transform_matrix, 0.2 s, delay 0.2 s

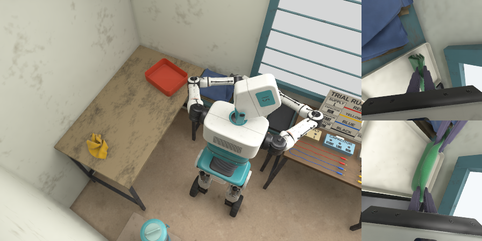R 596 -82 914, 52 20 -83, 80 22 55, 12. L 597 76 914, 51 -21 -83, 80 -24 56, 11. Base. Camera -750 -131 2596, 44 27 -85, 46 -89 -4
right matrix: -0.297 0.803 0.517 0.596 0.954 0.221 0.205 -0.082 0.050 0.554 -0.831 0.914; gripper: 0.012
left matrix: 0.317 0.797 0.515 0.597 0.947 -0.239 -0.214 0.076 -0.047 0.555 -0.830 0.914; gripper: 0.011
base: 0.000 0.000 0.000

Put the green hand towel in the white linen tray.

right matrix: -0.287 0.844 0.454 0.567 0.956 0.220 0.197 -0.083 0.066 0.490 -0.869 0.885; gripper: 0.006
left matrix: 0.312 0.834 0.455 0.569 0.948 -0.240 -0.210 0.077 -0.066 0.497 -0.865 0.886; gripper: 0.005
